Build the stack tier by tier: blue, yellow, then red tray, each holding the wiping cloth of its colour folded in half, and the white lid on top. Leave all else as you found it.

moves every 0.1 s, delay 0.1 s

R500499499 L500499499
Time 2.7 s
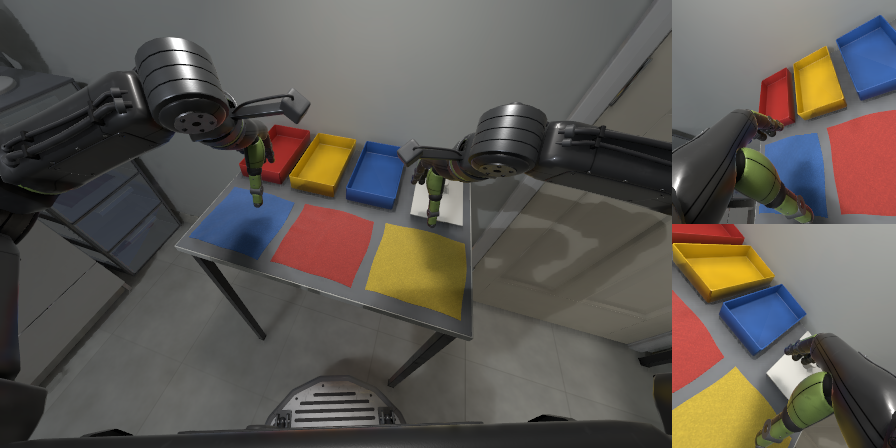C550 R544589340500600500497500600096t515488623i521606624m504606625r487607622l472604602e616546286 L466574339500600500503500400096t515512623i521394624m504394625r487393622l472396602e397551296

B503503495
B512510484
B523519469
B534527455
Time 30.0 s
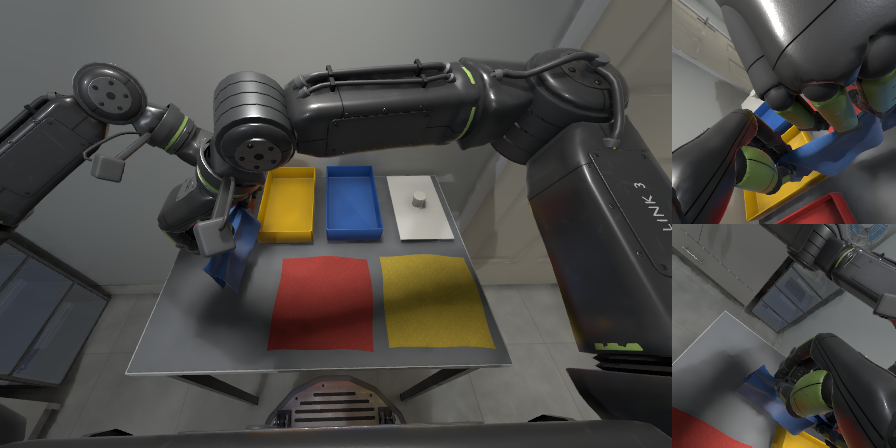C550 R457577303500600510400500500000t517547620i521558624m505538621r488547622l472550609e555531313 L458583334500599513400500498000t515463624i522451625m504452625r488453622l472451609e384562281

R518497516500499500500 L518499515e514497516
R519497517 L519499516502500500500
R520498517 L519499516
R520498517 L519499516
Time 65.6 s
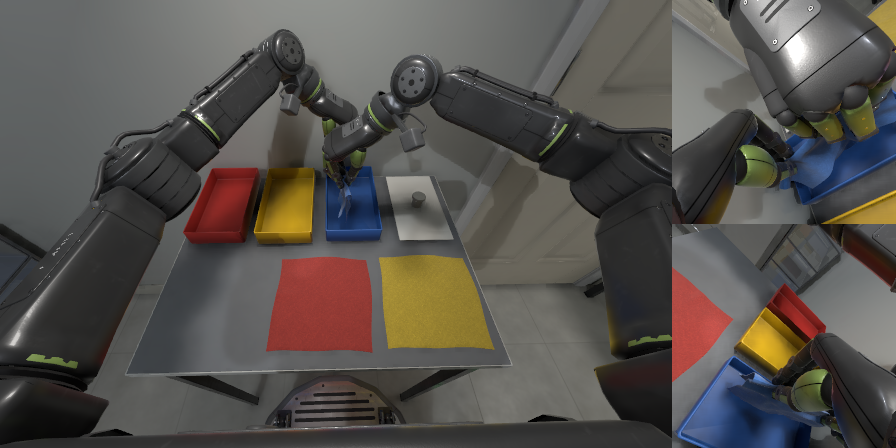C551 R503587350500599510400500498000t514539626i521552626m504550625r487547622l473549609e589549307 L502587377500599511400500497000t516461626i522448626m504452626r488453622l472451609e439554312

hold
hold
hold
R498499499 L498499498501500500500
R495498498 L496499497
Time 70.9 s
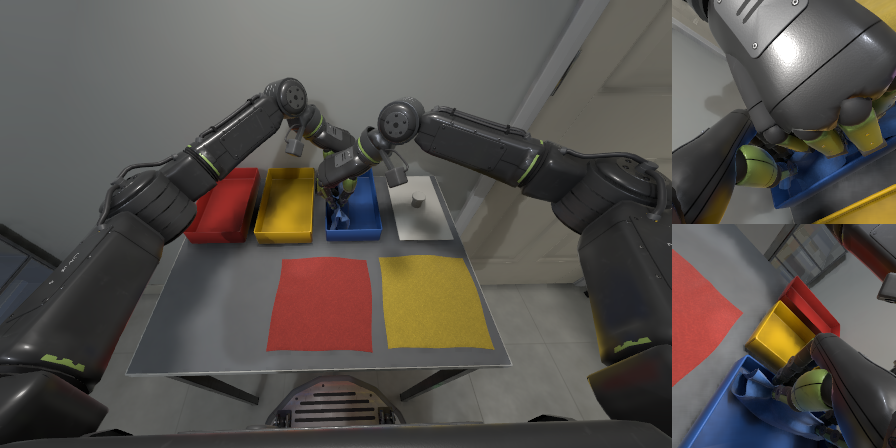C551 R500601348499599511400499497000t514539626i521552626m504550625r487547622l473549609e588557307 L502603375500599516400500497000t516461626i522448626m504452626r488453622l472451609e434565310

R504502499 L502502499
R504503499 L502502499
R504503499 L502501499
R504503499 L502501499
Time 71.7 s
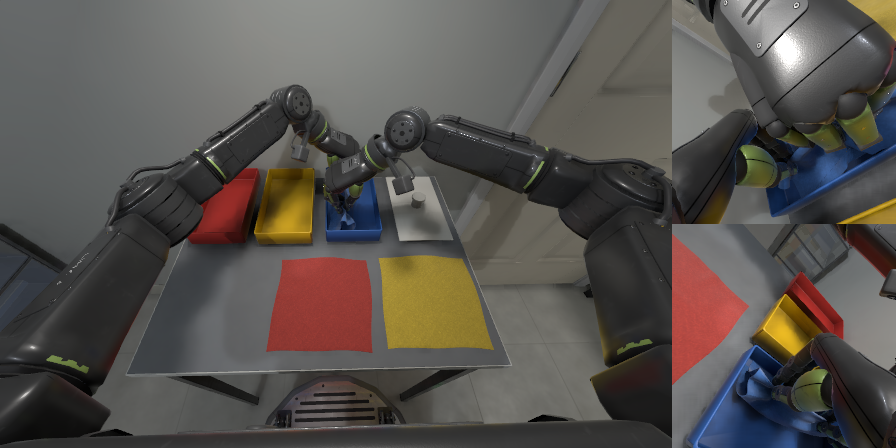C551 R503605348499599511400499497000t514539626i521552626m504550625r487547622l473549609e591559306 L504606375500599516400500497000t516461626i522448626m504452626r488453622l472451609e436567310

R504503500 L502501499
R504503500 L502501499
R504502499 L502502499
R504502499 L503502499
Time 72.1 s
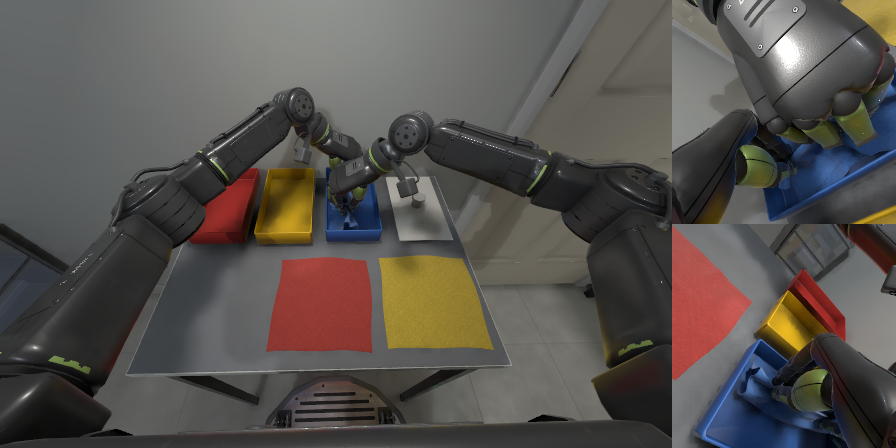C551 R505607349499599511400499497000t514539626i521552626m504550625r487547622l473549609e592560305 L505607375500599516400500497000t516461626i522448626m504452626r488453622l472451609e437567310

R504503499 L503501499
R504503499 L503501499
R504503499 L502502499
R504502499 L502502499
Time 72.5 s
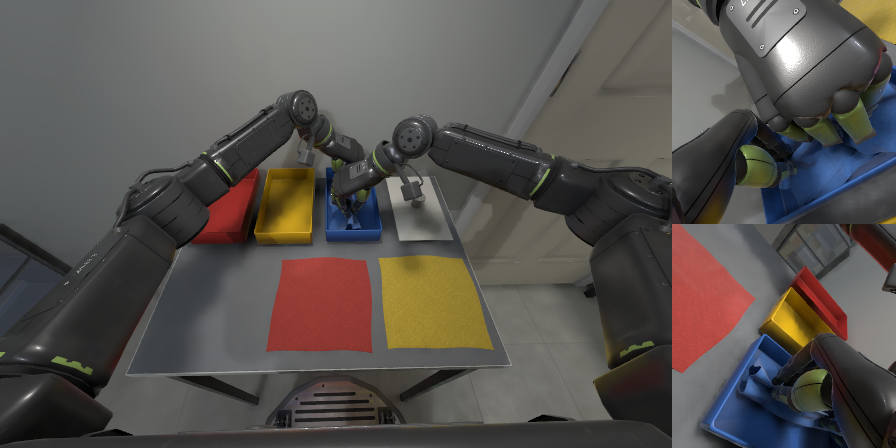C551 R507608349499599511400499497000t514539626i521552626m504550625r487547622l473549609e593561304 L506608375500599516400500497000t516461626i522448626m504452626r488453622l472451609e438568310

R504502499 L502502499
R504503499 L502502499
R503503499 L502503499
R503503499 L502502499
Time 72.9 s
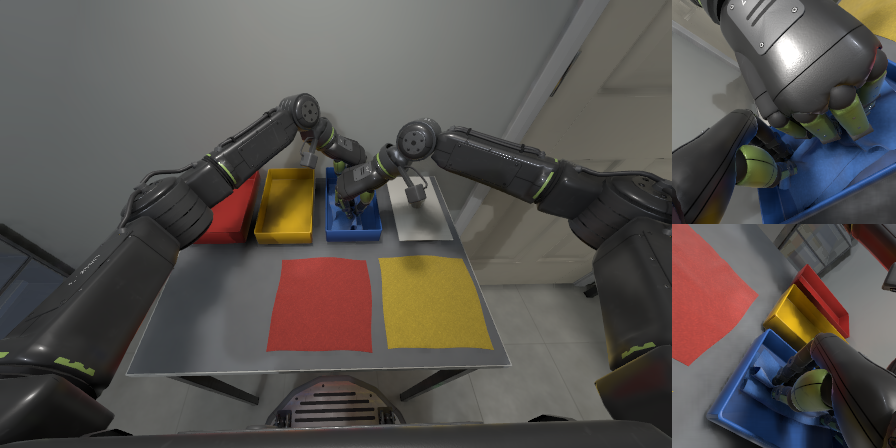C551 R509610349499599511400499497000t514539626i521552626m504550625r487547622l473549609e595562303 L508610375500599516400500497000t516461626i522448626m504452626r488453622l472451609e439568310

R503503499 L502502499
R503504500 L502502499
R502504500 L502503499
R502503499 L502503499
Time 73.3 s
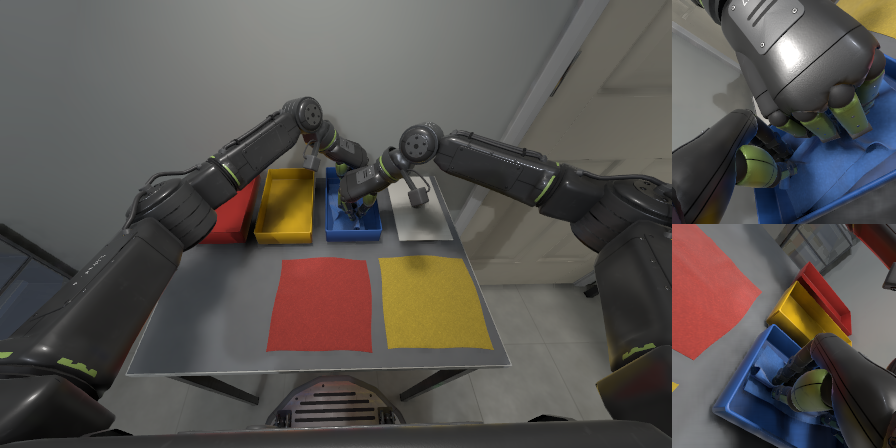C551 R511612349499599511400499497000t514539626i521552626m504550625r487547622l473549609e595563303 L509611375500599516400500497000t516461626i522448626m504452626r488453622l472451609e440569310

R503503499 L502503499
R503503499 L501503499
R502502499 L501502499
R501501499 L501501499
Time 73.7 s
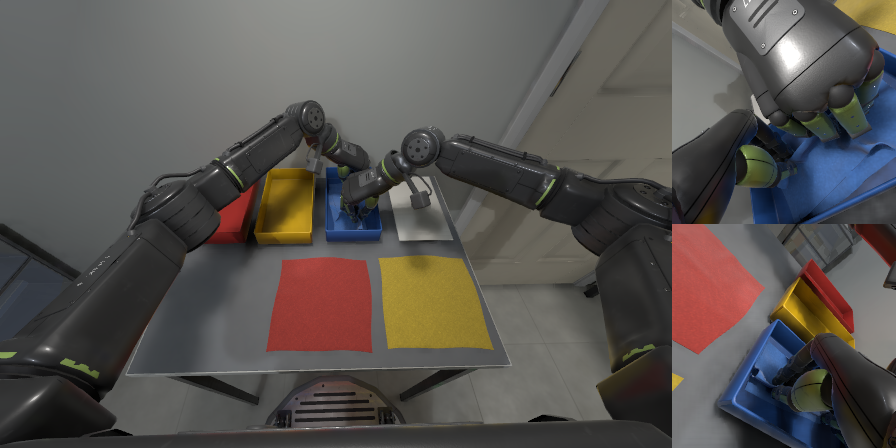C551 R512614349499599511400499497000t514539626i521552626m504550625r487547622l473549609e596563302 L510613375500599516400500497000t516461626i522448626m504452626r488453622l472451609e441570310

hold
hold
hold
Rt502520493i499488496m500497498r500502500l499502500 Lt500481493i498510496m500505497r500498500l500498500
Rt502508496i500498498m500504499r500507500l499505500 Lt500492496i499501498m500496498r499492501l499493501
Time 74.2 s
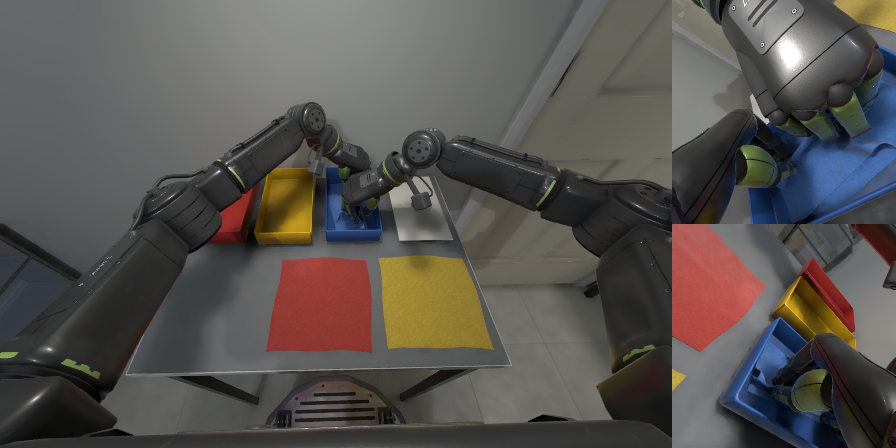C551 R513614349499599511400499497000t514539626i521552626m504550625r487547622l473549609e596564302 L510614375500599516400500497000t516461626i522448626m504452626r488453622l472451609e442570310

Rt501495499i501509500m500511500r500514500l499512501 Lt499506498i499492500m500491498r500485501l499484501
Rt501491499i501513500m500511500l500514500 Lt499511499i499487500m500487500r500482501l500483500
Rt501489500i500514499m500511501r501507499l500510500 Lt499514500i499486500m500487500r500488500l501489500
Rt500493500i500508499r500506500l501506499 Lt499508501i500493500m500491501r500495499l501495499
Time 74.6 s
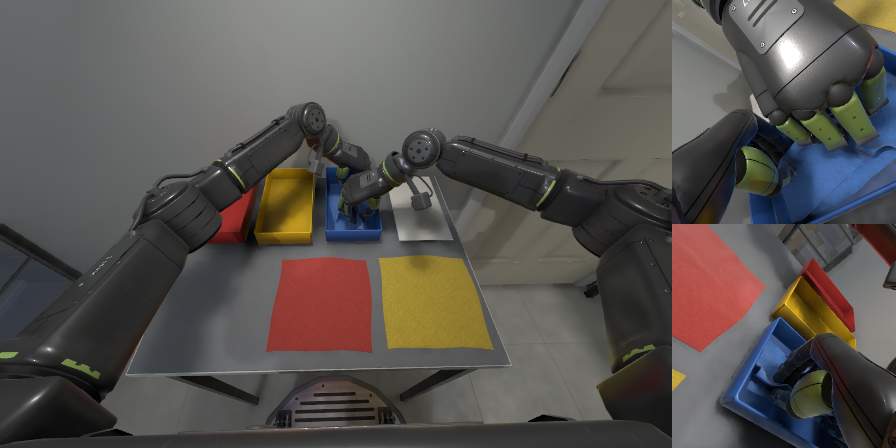C551 R513614349499599511400499497011t515534624i521560626m504560625r487560622l472561610e596564302 L510614375500599516400500497012t515467624i521438626m504441625r487437623l472435610e442570310

Rl500504500 Li500498499
hold
Ri500499500l500502500 Lt500499500i500501500l500499500
hold
R499497499 L499498498
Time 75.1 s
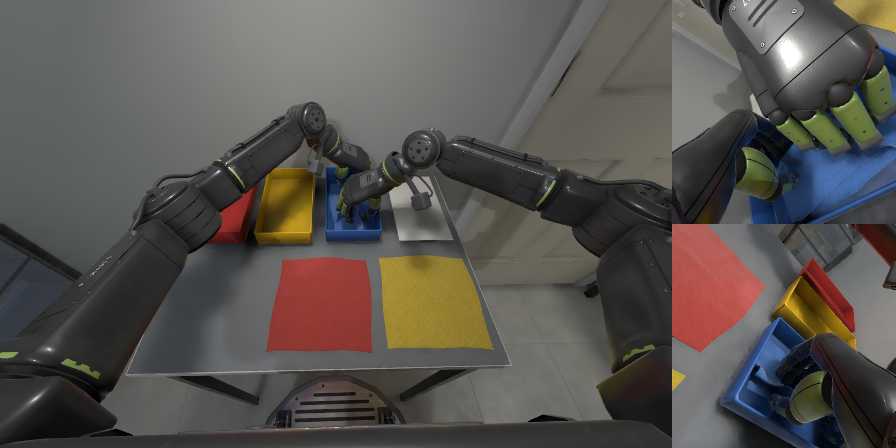C551 R513614349499599511400499497020t515529624i521564625m504565626r487564622l472567609e596564302 L510614375500599516400500497023t515472625i521434625m504435626r487434621l472432609e442570310

R498495498499500499500 L500497497499500500500
R498492498 L501495497e501494502
R499489498 L502491498
R500487498e501491501 L500489499
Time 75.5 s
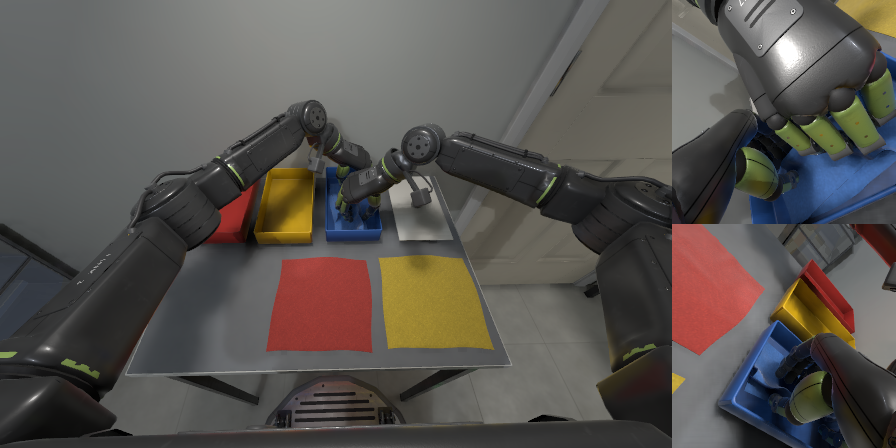C551 R512612348500599510400500497020t515529624i521564625m504565626r487564622l472567609e596563302 L511612375500599515400500497022t515472625i521435626m504435626r487434621l472432609e442568310

R500485498 L501487498
R500486499 L500486498
R501486499 L500485499
R501488500 L500487499
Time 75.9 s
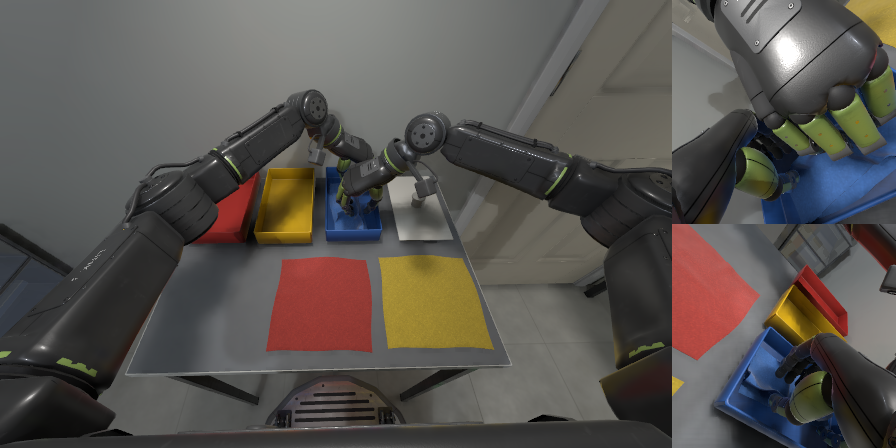C551 R513606348500599510400500497020t515529624i521564625m504565626r487564622l472567609e597559302 L511607375500599515400500497022t515472625i521435626m504435626r487434621l472432609e442566311

R501491500 L500490499
R501495500 L500494499
R500497499
hold
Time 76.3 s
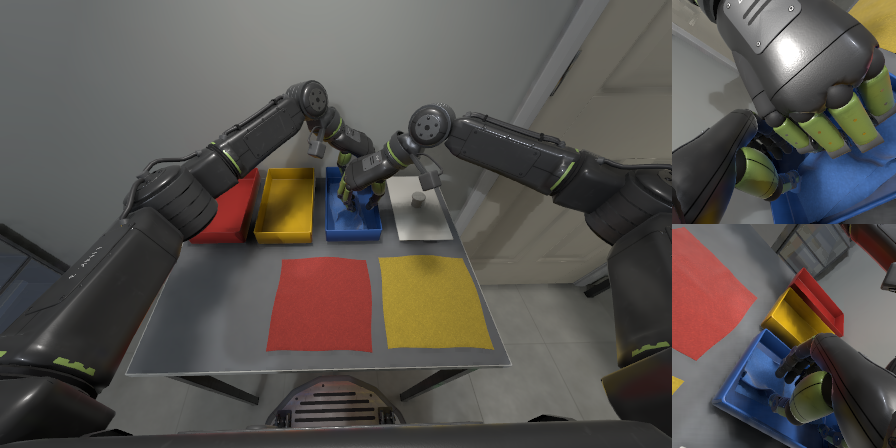C551 R513603349500599510400500497020t515529624i521564625m504565626r487564622l472567609e597558302 L511604375500599515400500497022t515472625i521435626m504435626r487434621l472432609e442564311

hold
hold
R498499499500501497500t500505500i500496500m500494500r500495500l500495500 L498498499500500499500t500494500i500506500m500505500r500505500l500505500
R497499499500501495500 L496497499500500498500
R495498498500500492500t500505500i500496500m500494500r500494500l500495500 L494497499500500497500t500494500i500507500m500506500r500505500l500505500
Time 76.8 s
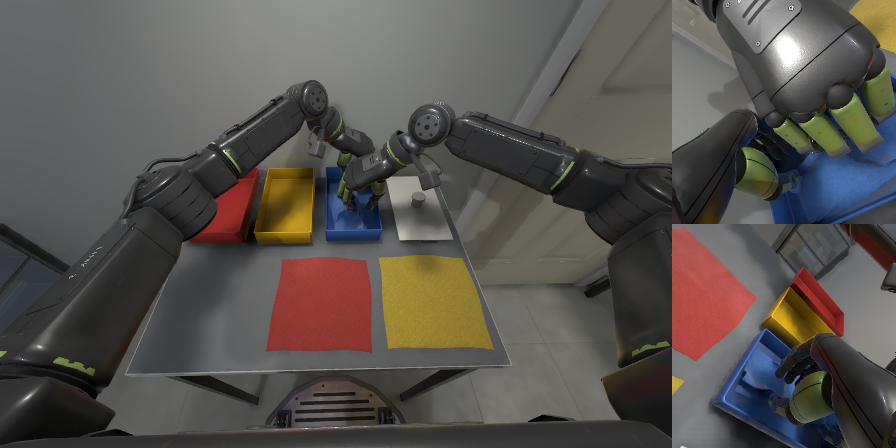C551 R513603348501599510400502497019t515530624i521563625m504564626r487564622l472566609e596557303 L511604375500599515400501497020t515471625i521436626m504435626r487435622l472433609e442564311

R495498498500500489500t500505500i500496500m500496500r500496500l500495500 L492497499500500495500i500503500r500505500l500505500
R493498498500500487500t500501500i500501500m500499500 L491497499500500494500t501495498i500504499m500502499l500504500
R492498498500500486500t500506498i500497499m500498499 L491498498499500494500t500497500i500502500m500503500
R492499498500500486500t500502500i500498500m500499500 L491499499499500494500t501494498i500504498m500502499
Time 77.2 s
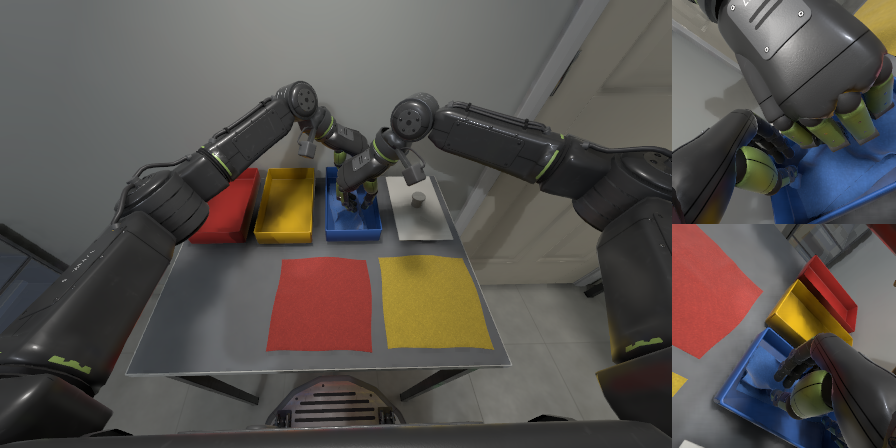C551 R512603348516598510401516498007t515536624i521559625m504557626r487557622l472559609e591553306 L509603375507599515400507497007t515464624i521442626m504441625r487442622l472440609e438566310

R493501498500500486500t500506498i500497499m500498499 L491500499500500494500t501490497i500506498m500503499
R494504499500500487500t501510497i500495499m500497499 L493503499500500495500t500501500i500499500m500501500
R495507499500500489500t500498501i500501501m500499500 L495506499500500496500
R498509499t500501500i500499500m500499500 L499509498t499505502
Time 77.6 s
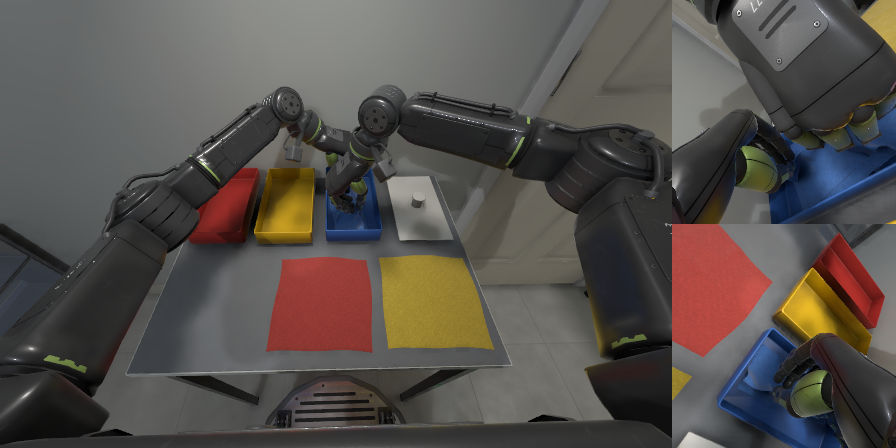C551 R510604348536593509407536498000t515542623i521556624m504555625r487557622l472558609e581549311 L506603375515598514401515497000t516458623i521446624m504444625r487443622l472441609e434569309

R501510499t501505498i500496498m500499499 L501511498
R503507499t500497501i500500501m500501500 L502507498
Ri500502501e500498500 Le502502500
Rm500502501 L500499499
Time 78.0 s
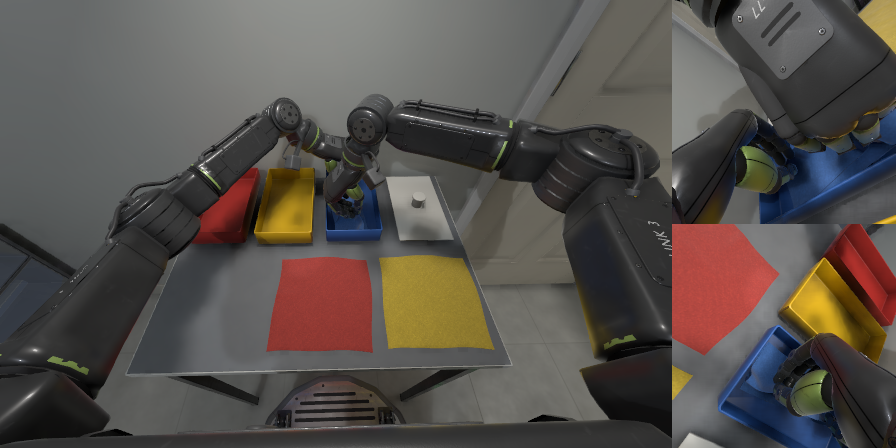C551 R510608348540591509409541498000t516543622i521555624m504554624r487557622l472558609e578550312 L506608374517598514402517497004t515463625i521443625m504444625r487443622l472441609e433572308

hold
hold
R501500499 L501500499
R502501499 L503501499
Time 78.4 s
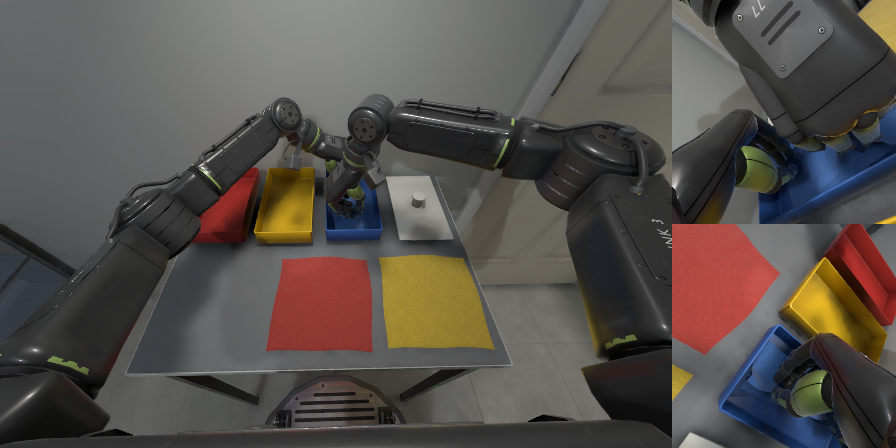C551 R510607348540591510409541497003t515538624i521557625m504556625r487557622l472558609e578548312 L506607374517598514402517497004t515463625i521443625m504444625r487443622l472441609e433572308

R503502498 L504501499
R504503498501500500500 L504502499501500499500
R505503498 L504502499
R505502499 L504502499
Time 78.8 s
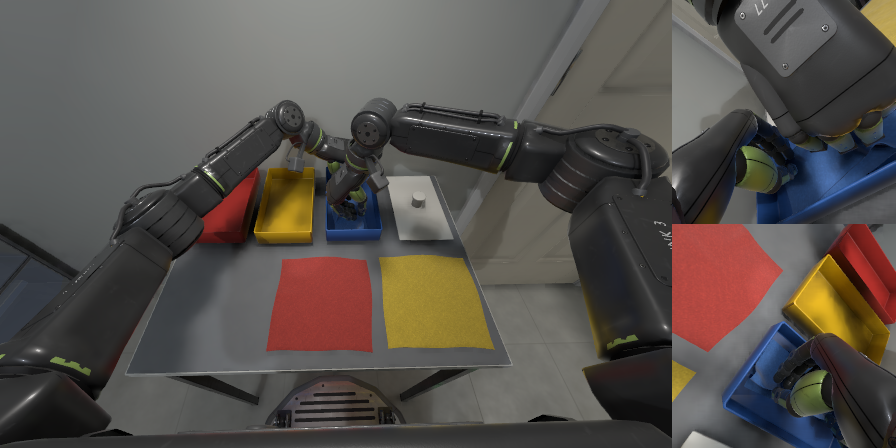C551 R512609347540591510409540498003t515538624i521557625m504556625r487557622l472558609e580549311 L508609375517597515402518497004t515463625i521443625m504444625r487443622l472441609e434573308

R504502499 L504502500
R504502499 L504503500
R503502499 L505502499
R503502499 L505502499
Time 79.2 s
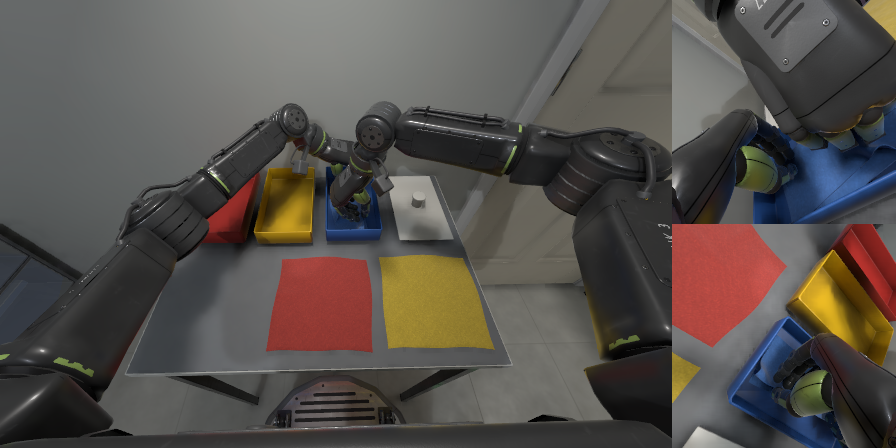C551 R514610347540591510409540498003t515538624i521557625m504556625r487557622l472558609e581550311 L510610375517597515402518497004t515463625i521443625m504444625r487443622l472441609e436573308

R503502499 L504502499
R503502499 L504503499
R503502499 L504503499
R503502499 L504503499
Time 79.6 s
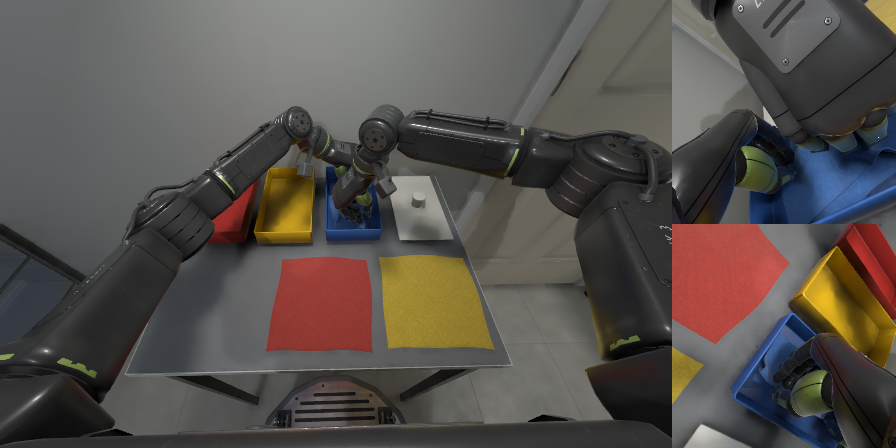C551 R515612347540591510409541498003t515538624i521557625m504556625r487557622l472558609e582551310 L512612375517597515402518497004t515463625i521443625m504444625r487443622l472441609e438574308

R503503499 L504503499
R502503499 L504503499
R502502500 L502502499
L501501499
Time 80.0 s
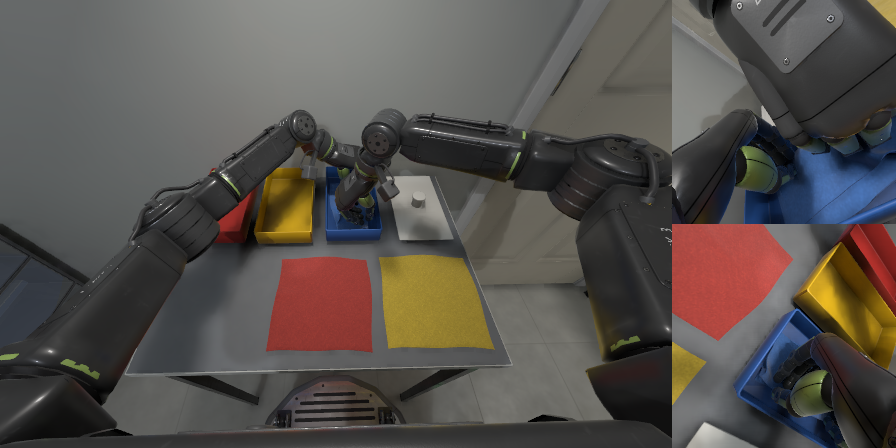C551 R516613347540591510409540498003t515538624i521556625m504556625r487557622l472558609e583551310 L514613375517597515402518497004t515463625i521443625m504444625r487443622l472441609e440574308

R501500499
R500500499
Ri500501501
hold
Lt501500500
R500496499i500502501 L500496499
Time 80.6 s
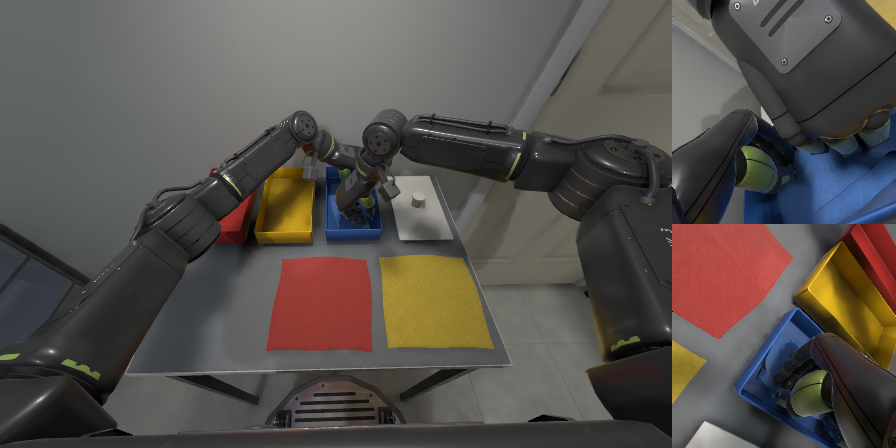C550 R516613348540591510409540498002t515538624i521555625m504556625r487557622l472558609e584552310 L514614375517597515402518497004t515463624i521443625m504444625r487443622l472441609e441574308

R500491499 L500490498
R500484498i500502500 L499483497
R500478497500499500500i500500499 L498477497500500501500
R500476498500499502500 L497476497499500501500e498484504
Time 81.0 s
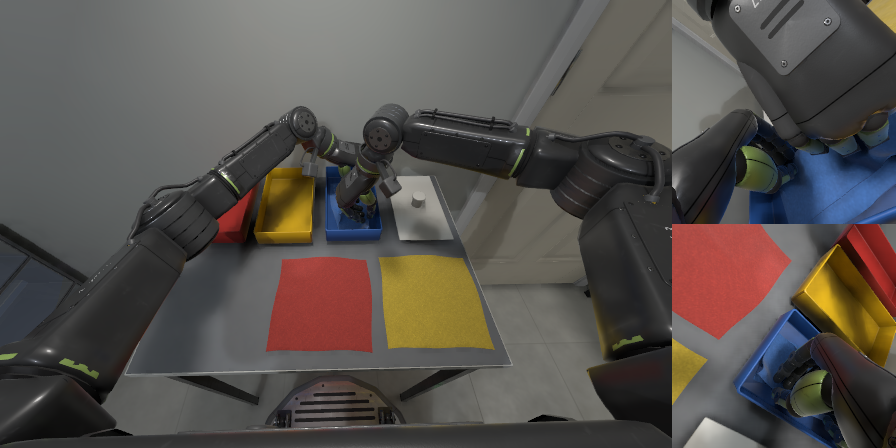C551 R517610347540591510409540498003t515538624i521557626m504556625r487557622l472558609e584550309 L514610375517597515402518497004t515463624i521443625m504444625r487443622l472441609e439573308

R501477498500500505500 L496477497499500502500e498484504
R505479497500500507500 L492478497498500503500e497486503
R507480495499500509500 L488479496498501503500e495487503
R510481494499500510500 L484478494498501503500
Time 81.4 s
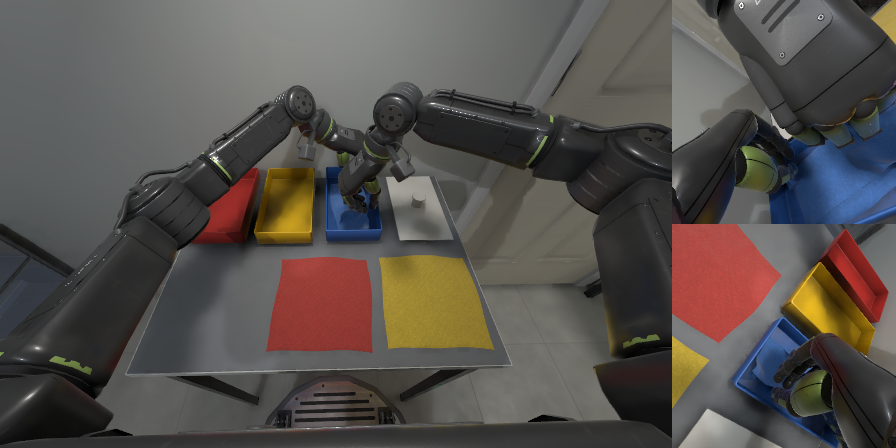C551 R517601347534593510406535497003t515538624i521556625m504556625r487557622l472558609e588547308 L512601374514598513401515497004t515463624i521443625m504444625r487443622l472441609e438567310

R511483492500500510500 L481480493498500504500
R512487491500500510500 L480485492498500504500
R513491490499500509500 L480490492498500504500
R514495490499501507500 L480495492498500503500
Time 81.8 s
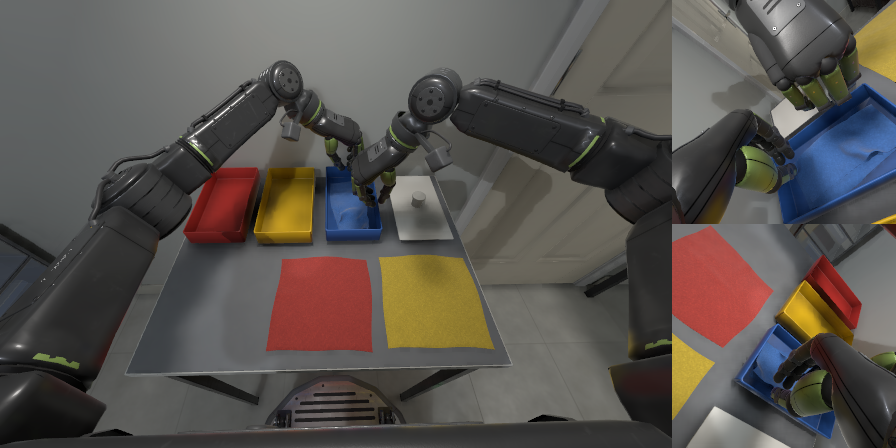C550 R522594344520598510402520497003t515538624i521556625m504556625r487557622l472558609e598548302 L504593371509599510400509497004t515463624i521443625m504444625r487443622l472441609e432562310

R513497490500501505500e518501486 L480497493498500502500
R513499488500501504500 L479498493498500501500
R514500485499500503500 L479499493498500501500
R515501483499500503500 L479500493498500502500
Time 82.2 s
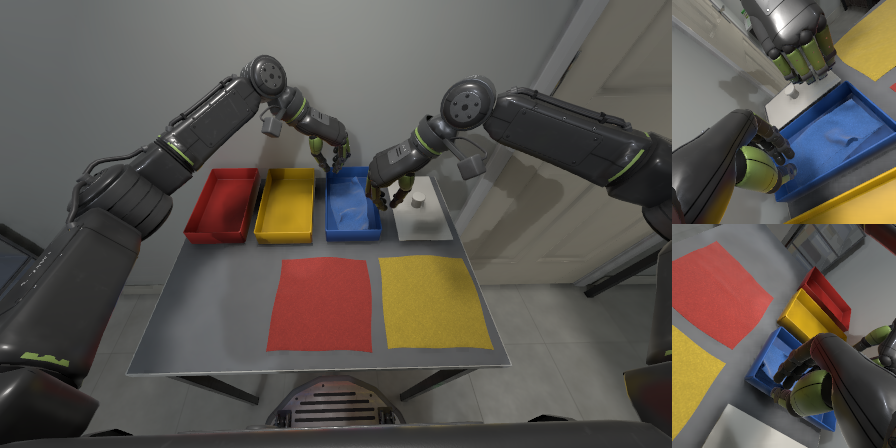C551 R526593340512599510401512498003t515538624i521556625m504556625r487557622l472558609e606550296 L496592369506600508400506497004t515463624i521443625m504444625r487443622l472441609e425562309

R515499482500501503500 L478498493498501502500
R516499480499501503500 L477498492498501501500
R517499479499501503500 L476498492498500501500
R518499479499501503500 L475499491498500501500
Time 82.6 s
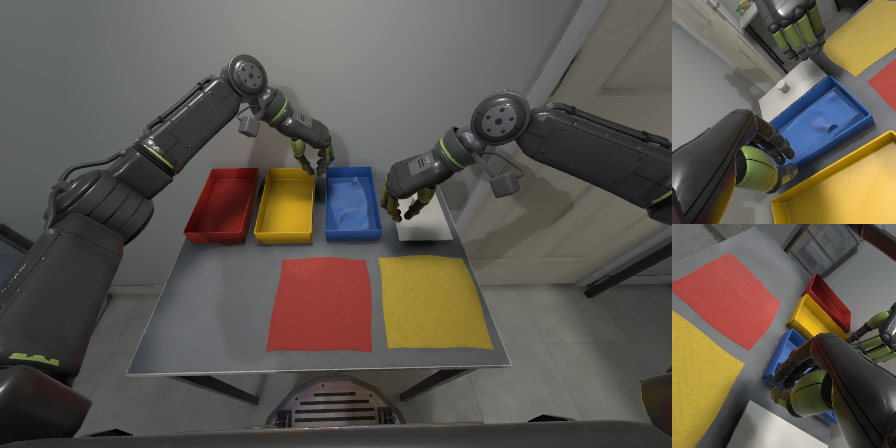C550 R533594333507599509400507498003t515538624i521556625m504556625r487557622l472558609e615552287 L487592366503600505400503497004t515463624i521443625m504444625r487443622l472441609e419563307

R519499478499501503500 L474500490497500502500
R518500477 L475500491
R517501477500500502500 L477500492498500501500
R513502481500500502500 L482500493498500501500
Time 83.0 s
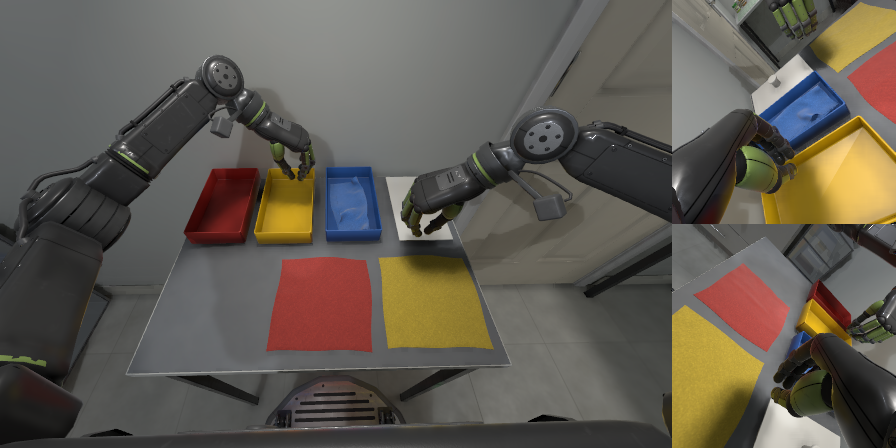C550 R542594323502600508400502500003t515538624i521556625m504556625r487557622l472558609e623553276 L475592362501600502400501497004t515463624i521443625m504444625r487443622l472441609e411564304

R510501487 L488499495
R505500493499501501500 L494499497
hold
L499499499
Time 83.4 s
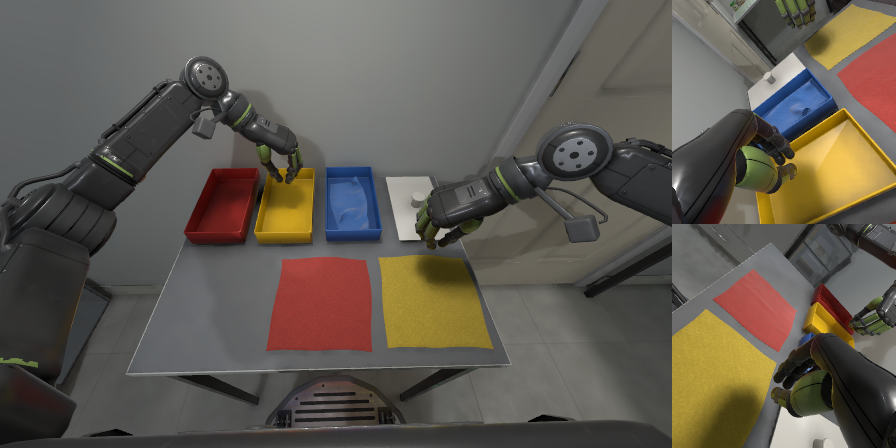C550 R547595317500600508400500500003t515538624i521556625m504556625r487557622l472558609e627553268 L470593360500600500400500497004t515463624i521443625m504444625r487443622l472441609e408565302

hold
hold
Lt499507502i500490502m500496501
Lt498528503i501466501m499483503r499489502l499496501
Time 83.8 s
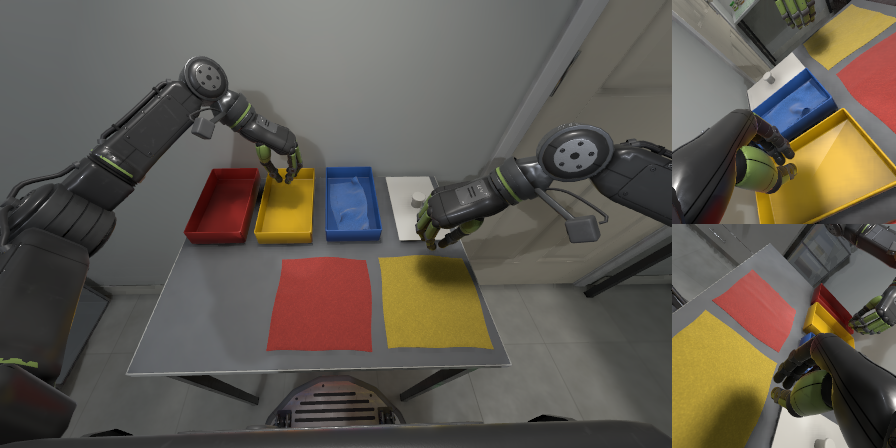C550 R547595317500600507400500501003t515538624i521556625m504556625r487557622l472558609e627553268 L470593360500600500400500497004t515463624i521443625m504444625r487443622l472441609e408564302

Lt498550496i500448494m499451497r499464501l496481501
Lt499556486i500441481m500441488r499443492l494457493
Lt500545482i499461482m501449483r501442483l498444478
Lt499528484m501473487l501459479
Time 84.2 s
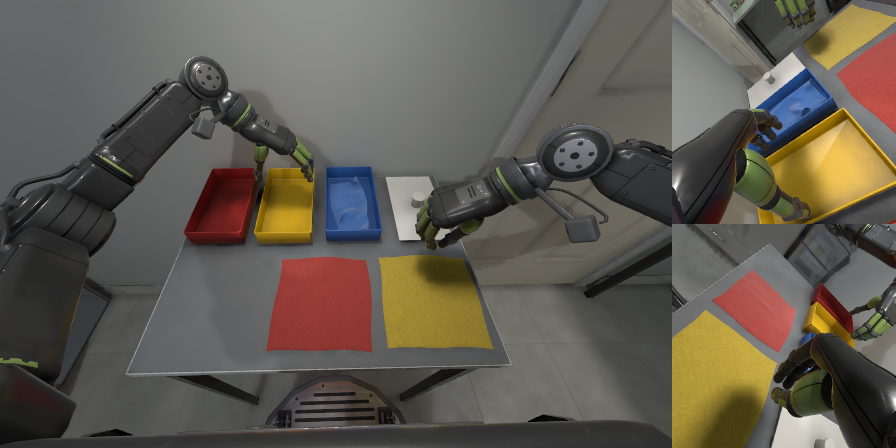C550 R547595317500600507400500501003t515538624i521556625m504556625r487557622l472558609e627553268 L470593360500600500400500497096t514516620i521384616m503391621r486398620l467410608e408564302

Lt502513491i500492494l502477482
Lm500493495r501493494l502491490
Lt501499501i500502503m500501501r500501502l502499499
L499502499t500496503e499498500
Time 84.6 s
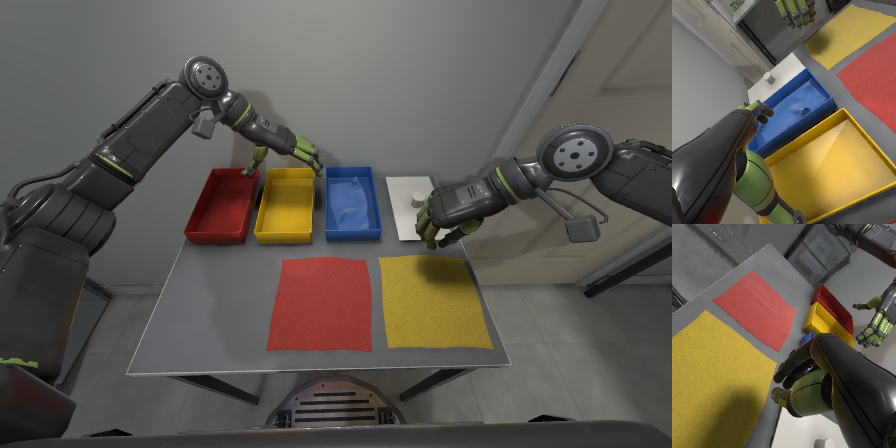C550 R547595317500600507400500501003t515538624i521556625m504556625r487557622l472558609e627553268 L470593360500600500400500497096t515535608i521371607m504372610r488371606l469377586e408564302

L499506499i500504504
L499511499t500496503i500501500m500501500r500502501
L499517498t500499501i500501500m500500501
L498519499t500499500i500502501
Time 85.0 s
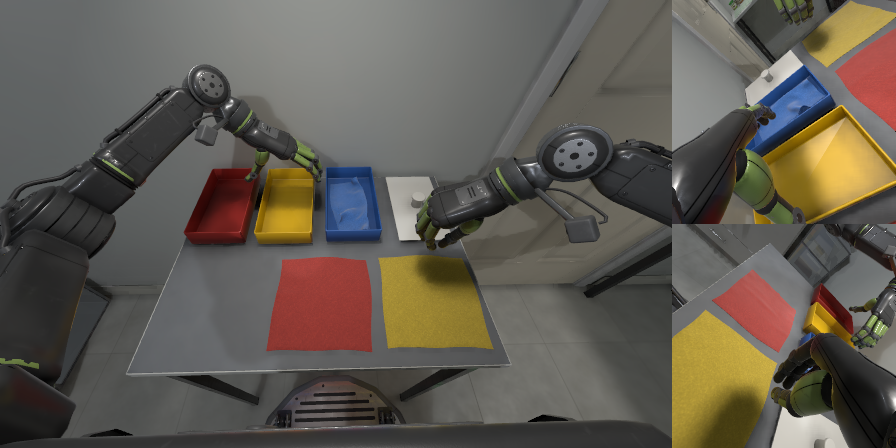C550 R547595317500600507400500501003t515538624i521556625m504556625r487557622l472558609e627553268 L470595360500600500400500497096t515531611i521375611m504375612r487374609l471379589e407565302

L498520499t500496502i500505503m500502501
L498521499t500492505i500506504m500503501
L499521499t500494504i500504502
L499520499t500504498i500496498m500498500
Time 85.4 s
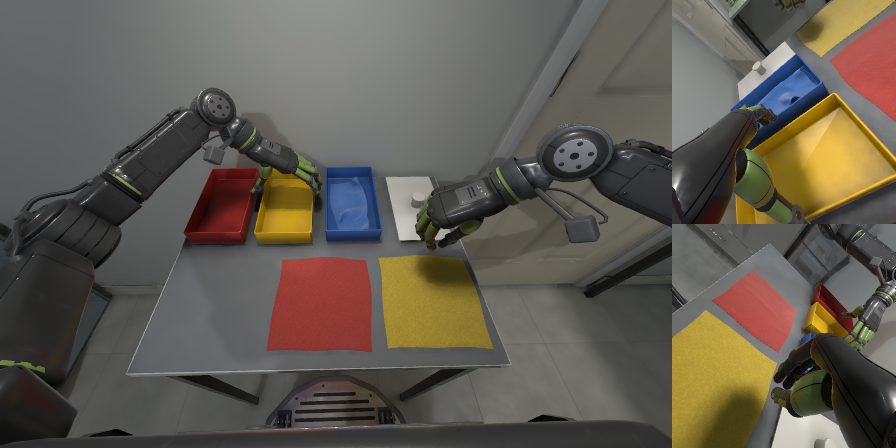C550 R547595317500600507400500501003t515538624i521556625m504556625r487557622l472558609e627553268 L469606360500600500400500497096t515525615i521380614m504377614r487375609l471379589e407570300

L500518498m500498499
L500514498
L499509499
L499504499
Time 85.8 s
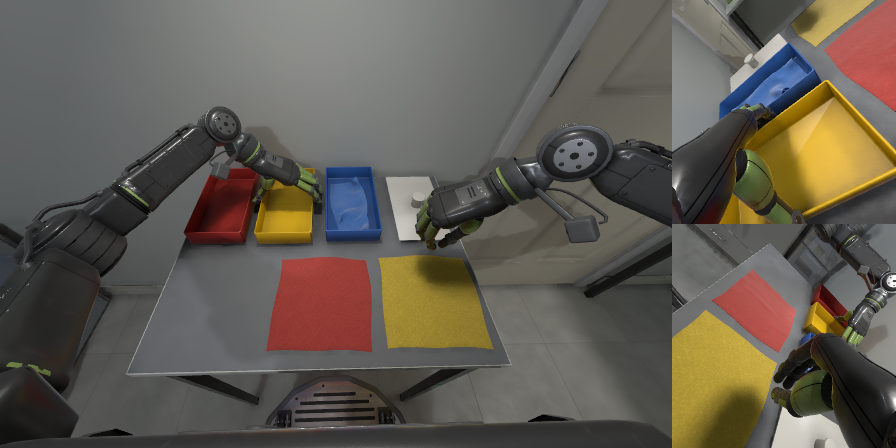C550 R547595317500600507400500501003t515538624i521556625m504556625r487557622l472558609e627553268 L469613360500600500400500497096t515531612i521376612m504375613r487375609l471379589e407574299

hold
hold
Lt500496503i500505504m500504504r500504504l501505505
Lt500489508i500512509m500511509r500512509l501511510
Lt500487508i500512509m500512509r500512509l501512510
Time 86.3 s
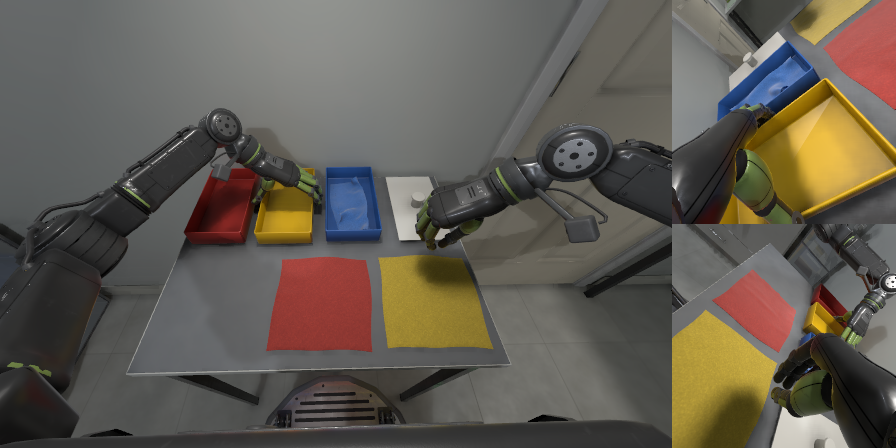C550 R547595317500600507400500501003t515538624i521556625m504556625r487557622l472558609e627553268 L469614360500600500400500497096t515532611i521376612m504376614r487375610l471380590e407574299

Lt500492506i500500499m500513508r500513508l500511508
L499503499500500500500t501497500i500508503m500500498r500502501l500501501
Lt500495502i500509504r500504501l500497498
Li500507504m500500498
